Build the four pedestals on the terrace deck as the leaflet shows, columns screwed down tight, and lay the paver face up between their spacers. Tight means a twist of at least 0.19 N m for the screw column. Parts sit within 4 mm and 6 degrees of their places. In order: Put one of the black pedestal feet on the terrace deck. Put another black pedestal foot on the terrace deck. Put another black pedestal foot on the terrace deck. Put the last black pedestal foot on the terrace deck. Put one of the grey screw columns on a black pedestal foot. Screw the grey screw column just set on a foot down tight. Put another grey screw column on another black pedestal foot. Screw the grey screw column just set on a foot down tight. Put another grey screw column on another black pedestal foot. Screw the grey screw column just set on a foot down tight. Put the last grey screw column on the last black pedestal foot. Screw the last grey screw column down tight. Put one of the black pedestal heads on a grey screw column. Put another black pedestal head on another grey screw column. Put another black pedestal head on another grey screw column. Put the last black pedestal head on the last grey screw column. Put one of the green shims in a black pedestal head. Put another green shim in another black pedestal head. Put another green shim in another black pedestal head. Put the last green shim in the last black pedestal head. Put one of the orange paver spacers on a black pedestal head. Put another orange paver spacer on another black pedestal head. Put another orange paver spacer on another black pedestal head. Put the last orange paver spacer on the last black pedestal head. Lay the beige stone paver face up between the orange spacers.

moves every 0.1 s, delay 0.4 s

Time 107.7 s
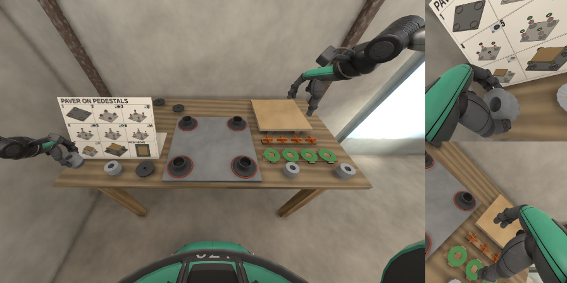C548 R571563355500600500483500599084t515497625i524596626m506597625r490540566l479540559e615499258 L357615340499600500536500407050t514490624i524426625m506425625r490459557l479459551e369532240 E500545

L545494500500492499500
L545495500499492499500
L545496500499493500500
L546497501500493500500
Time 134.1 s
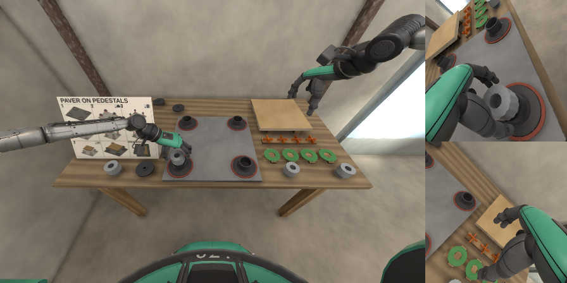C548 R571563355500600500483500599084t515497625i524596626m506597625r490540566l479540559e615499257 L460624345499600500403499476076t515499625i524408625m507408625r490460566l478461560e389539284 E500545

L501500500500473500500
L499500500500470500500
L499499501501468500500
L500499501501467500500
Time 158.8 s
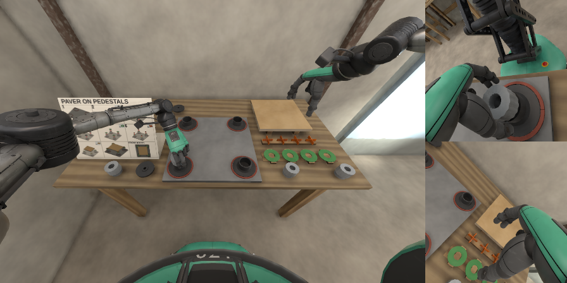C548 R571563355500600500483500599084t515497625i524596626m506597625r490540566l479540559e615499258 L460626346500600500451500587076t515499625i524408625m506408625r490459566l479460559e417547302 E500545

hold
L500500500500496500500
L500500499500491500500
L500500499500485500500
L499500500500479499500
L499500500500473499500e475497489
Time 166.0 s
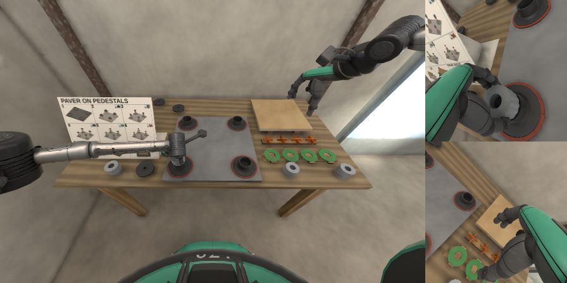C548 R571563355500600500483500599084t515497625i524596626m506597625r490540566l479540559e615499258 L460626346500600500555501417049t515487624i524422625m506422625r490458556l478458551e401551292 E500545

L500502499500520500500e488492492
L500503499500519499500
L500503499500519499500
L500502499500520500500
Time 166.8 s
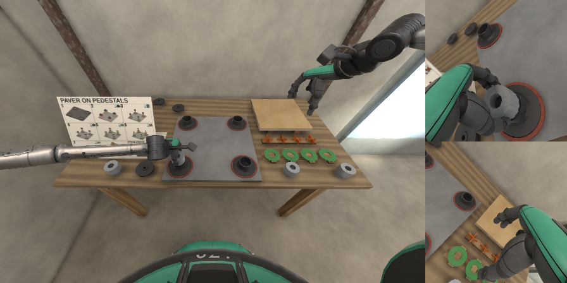C548 R571562355500600500483500599084t515497625i524596626m506597625r490540566l479540559e615499257 L460625346500600500502500400049t515487624i524422625m506422625r490457555l478458550e390546284 E500545

L500502499499520500500
L500502499500520500500
L500502500500519500500
L500502499500519500500
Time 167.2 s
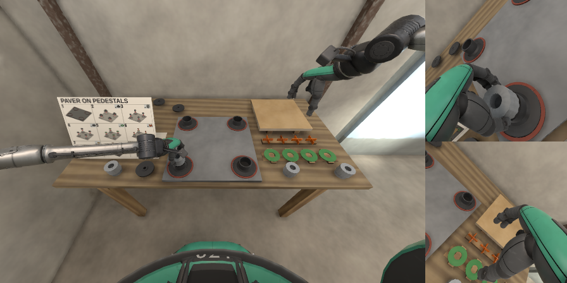C548 R571563355500600500483500599084t515497625i524596626m506597625r490540566l479540559e615499258 L460626346500600500474500403049t515487624i524422625m506422625r490457555l478458550e387543281 E500545

L500502499500519500500
L500502499499519500500
L500502499499520500500
L499502499500520500500e504493506
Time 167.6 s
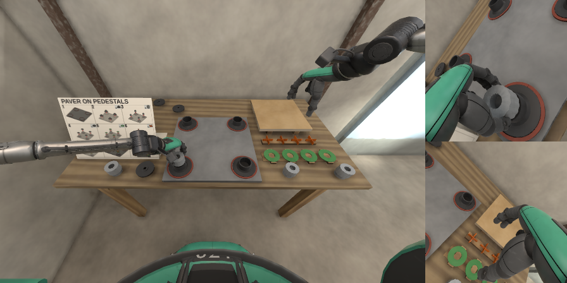C548 R571563355500600500483500599084t515497625i524596626m506597625r490540566l479540559e615499258 L460626346500600500448500415049t516487624i524422625m506422625r490457555l478458550e386540281 E500545

L499502499500519500500
L499502499500519500500
L500502499499520500500
L500502499499520500500
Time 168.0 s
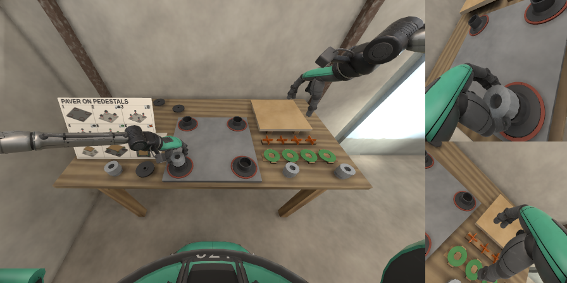C548 R571563355500600500483500599084t515497625i524596626m506597625r490540566l479540559e615499258 L460626346500600500426500433049t515487624i524422625m506422625r490457555l478458550e387535283 E500545

L500502499500519500500
L500502499500519500500
L499502499499520500500
L499502499499520500500
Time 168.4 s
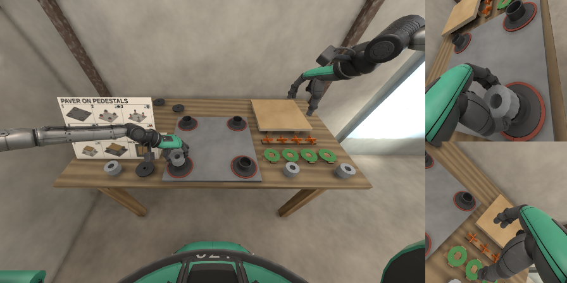C548 R571563355500600500483500599084t515497625i524596626m506597625r490540566l479540559e615499258 L460626346500600500410500456049t516487624i524422625m506422625r490457555l478458550e388536284 E500545

L499502499500520500500
L499502499500520500500t501466491m500517495
L500502499500519500500
L500502500499519500500e513503512
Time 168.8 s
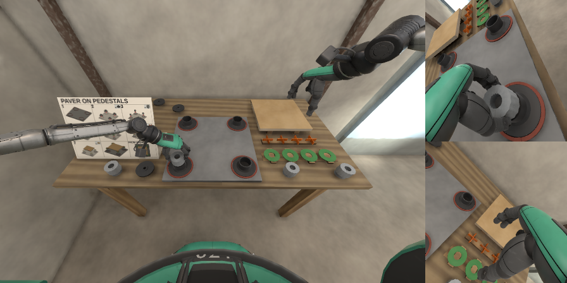C548 R571563355500600500483500599084t515497625i524596626m506597625r490540566l479540559e615499258 L460626346500600500401500483049t516487624i524422625m506422625r490457555l478458550e389541285 E500545

L500503500499520500500
L499503500500520501500
L500502500500520501500
L500503500500519501500
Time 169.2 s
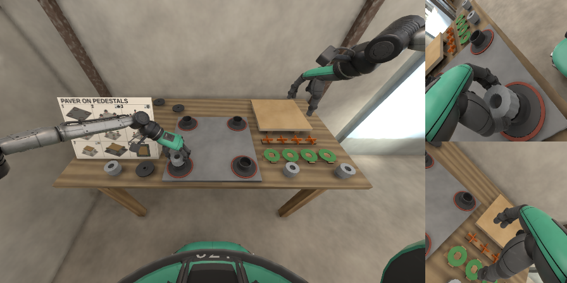C548 R571563355500600500483500599084t515497625i524596626m506597625r490540566l479540559e615499258 L460626346501600501401500511049t516487624i524422625m506422625r490457555l478458550e393544288 E500545

L499503500500519500500
L499502500499520500500
L499502500499520501500e520500512
L499502500500520501500
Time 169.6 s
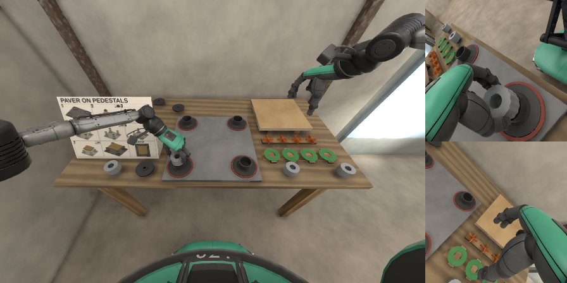C548 R571562355500600500483500599084t515497625i524596626m506597625r490540566l479540559e615499257 L460625346500600500408500539049t516486624i525422625m506422625r490457555l478458550e399545293 E500545

L499502500500519501500
L500502500500519500500
L500502500500518500500
L499502500500516501500
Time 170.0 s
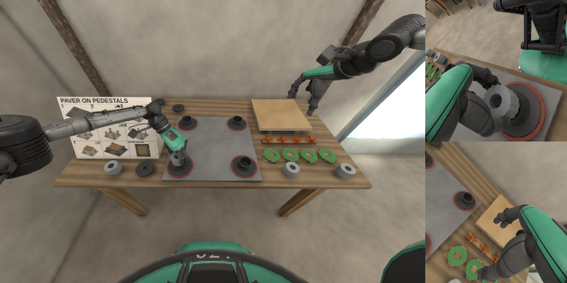C548 R571563355500600500483500599084t515497625i524596626m506597625r490540566l479540559e615499257 L460626346500600500422500563049t515486624i525422625m506422625r490457555l478458550e406546297 E500545

L499502500500512501500
L500502500500509501500
hold
hold
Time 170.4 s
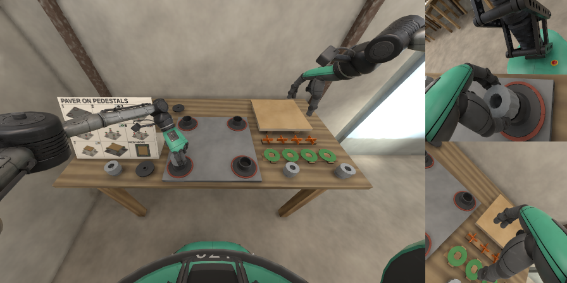C548 R571563355500600500483500599084t515497625i524596626m506597625r490540566l479540559e615499258 L460626346501600500441500581049t515486624i525422625m506422625r490457555l478458550e413547300 E500545

Lt501473495i498514498m500514497
Lt500490499i499506499m500505499
L499502500t500501500i500499500m500499500
Lt500501500i500499500m500499500
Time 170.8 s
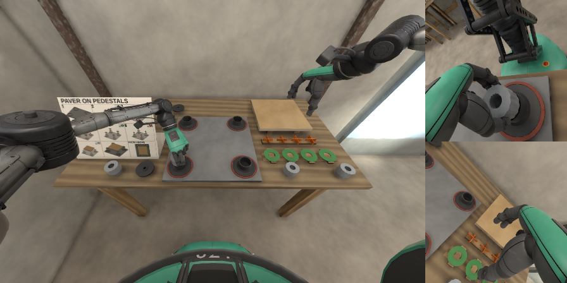C548 R571563355500600500483500599084t515497625i524596626m506597625r490540566l479540559e615499258 L460626346500600500450500587049t515486624i525422625m506422625r490457555l478458550e416547302 E500545

Lt500501500i500498500m500498500
Lt500502500i500498500m500498500
Lt500505500i500495500m500495500r500501501l500500501
Lt500509500i499490500m500489500r500502504l500501503
Lt500509500i499490500m500488500l501503504
Lm500493500r500502506l500501504
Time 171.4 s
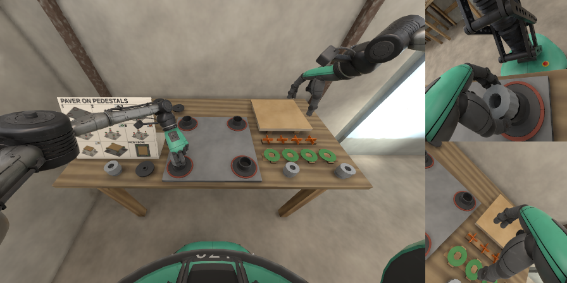C548 R571563355500600500483500599084t515497625i524596626m506597625r490540566l479540559e615499257 L460626345500600500450500587055t515489624i525419625m506419625r490457555l478458550e416547301 E500545

Lt500502500r500500504l500501502
Lr500500502l500500502
Lr500500502
Lr500500502l501500502
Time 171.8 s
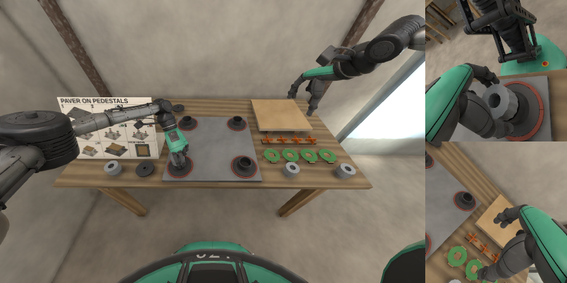C548 R571563355500600500483500599084t515497625i524596626m506597625r490540566l479540559e615499257 L460627345500600500450500587074t515498624i524409625m506408625r490459559l478460554e416547301 E500545

Lr500500502
L500499499r500500502l500500502
L500498499l500500502
hold
L500498500
hold
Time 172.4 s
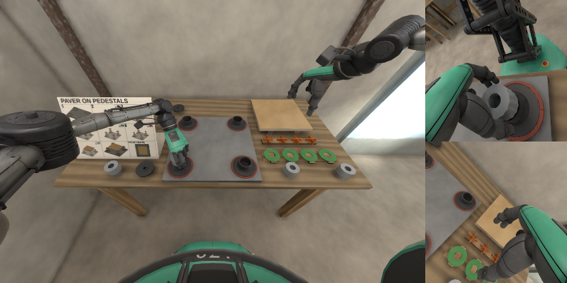C548 R571563355500600500483500599084t515497625i524596626m506597625r490540566l479540559e615499257 L460627345500600500450500587076t515499624i524408625m506407625r490459564l479461557e416547301 E500545

hold
hold
L500500500500496500500
L500500500500492500500e494497498
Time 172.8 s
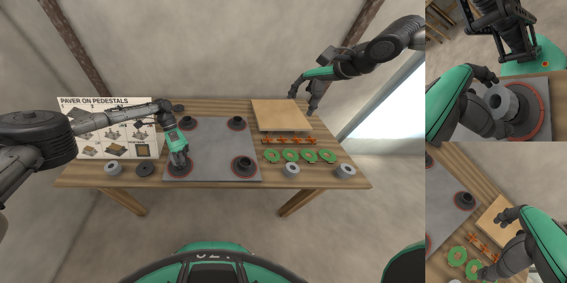C548 R571563355500600500483500599084t515497625i524596626m506597625r490540566l479540559e615499257 L460626345500600500450500587076t515499624i524408625m506407625r490459565l478461559e416547301 E500545

L500500500500485500500
L500499500500478500500
L499500499500473499500
L499499500500470499500e473497485
L499500500500469500500
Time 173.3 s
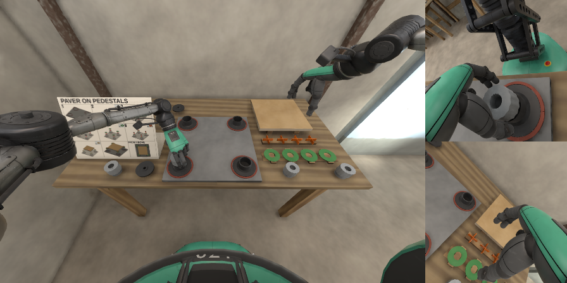C548 R571563355500600500483500599084t515497625i524596626m506597625r490540566l479540559e615499257 L460626345500600500446500584076t515499624i524408625m506407625r490459565l478461559e415547301 E500545

L500500500500468500500
L501500500500468499500
L500499499501468499500e477492483
L500499499501468500500
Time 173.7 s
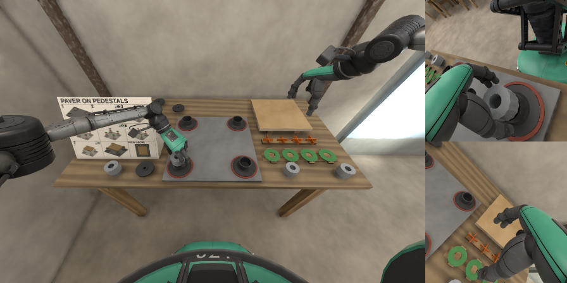C548 R571563355500600500483500599084t515497625i524596626m506597625r490540566l479540559e615499257 L460626345500600500418500558076t515499624i524408625m506407625r490459565l478461559e405546296 E500545

L500499500500468500500
L500500500500469499500
L500500500501469500500e488485491
L499500500500471500500
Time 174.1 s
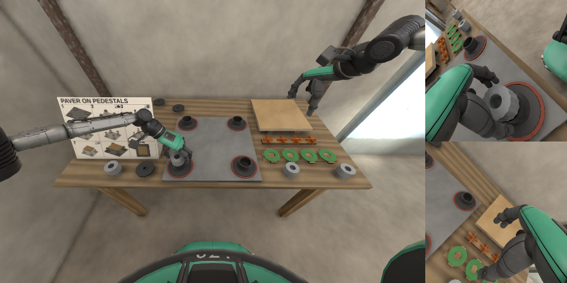C548 R571563355500600500483500599084t515497625i524596626m506597625r490540566l479540559e615499257 L460626345500600500401500514076t515499624i524408625m506407625r490459565l478461559e395544289 E500545

L499500499500473500500
L500499499500474500500e497489497
L501499499500475500500e495504493
L500500500500474500500
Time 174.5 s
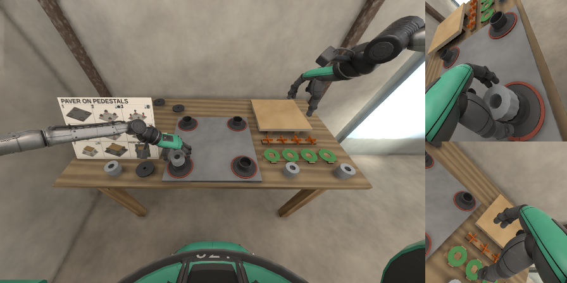C548 R571563355500600500483500599084t515497625i524596626m506597625r490540566l479540559e615499258 L460626346499600500405500468076t515499624i524408625m506407625r490459565l478461559e389539284 E500545

L499501500500471500500
L500499501500469500500
L500499501501467500500
L500499501501467500500
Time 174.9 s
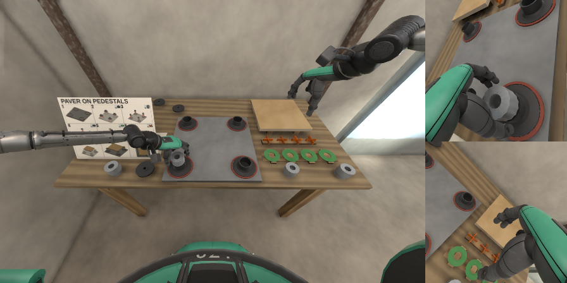C548 R571563355500600500483500599084t515497625i524596626m506597625r490540566l479540559e615499257 L460626345500600500424499435076t515499624i524408625m506407625r490459565l478461559e386536282 E500545

L500499500501468500500
L500500500500468501500
L501500500500468501500
L501500500500468500500e518510516
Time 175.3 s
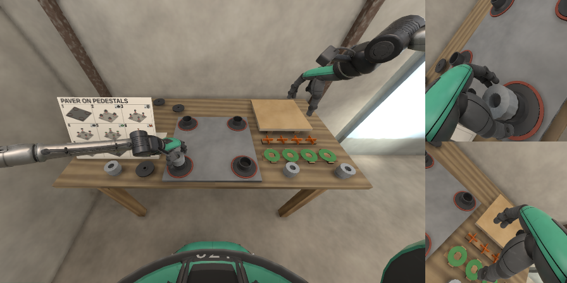C548 R571563355500600500483500599084t515497625i524596626m506597625r490540566l479540559e615499257 L460626345500600499460499409076t515499624i524408625m506407625r490459565l478461559e385543280 E500545

L500500500500468500500
L500500500499468501500
L500500500499467501500
L500500500499468501500e524510515
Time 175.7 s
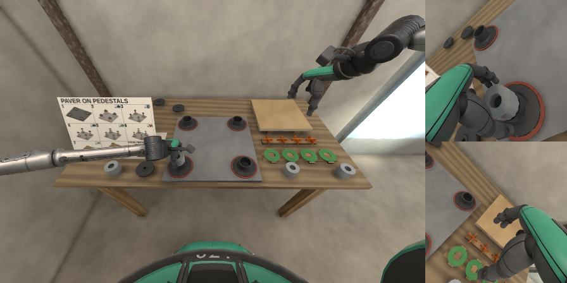C548 R571563355500600500483500599084t515497625i524596626m506597625r490540566l479540559e615499257 L460626345500600500506500400076t515499624i524408625m506407625r490459565l478461559e390549283 E500545

L500501499499471501500e523506515
L501501499499475501500
L501501499500482501500e515504509
L501500500500489500500
